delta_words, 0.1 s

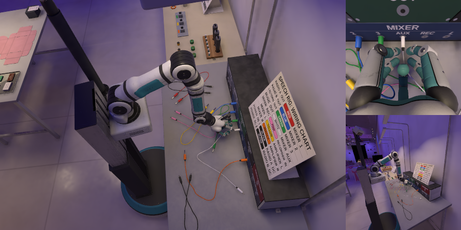R 171 1306 702, 67 74 3, -57 54 -62, 26, tips 0 -25 147, 24 -8 147, 11 15 147, 12 -17 93, -17 -5 147. Base. Camera 2225, -11 84 53, 99 13 0

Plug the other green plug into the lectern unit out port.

R left 15 up 6 near 1 cw 10 close 1t500500500i500500501m500500500r500500500l500500500
